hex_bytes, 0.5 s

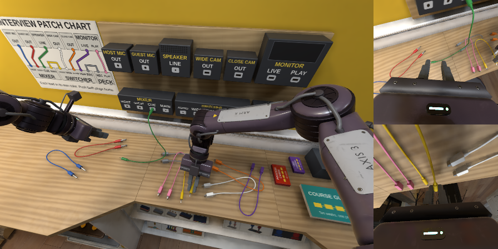R 22 605 274, -17 86 -49, 95 0 -32, 11. L -312 434 399, 31 82 48, 85 0 -53, 28. Base. Head -2 44. Camera 660, 0 70 72, 100 0 0

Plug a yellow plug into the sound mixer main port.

7AE7695FE9F982AB2FFFF800800800800800800BE7800800800800800
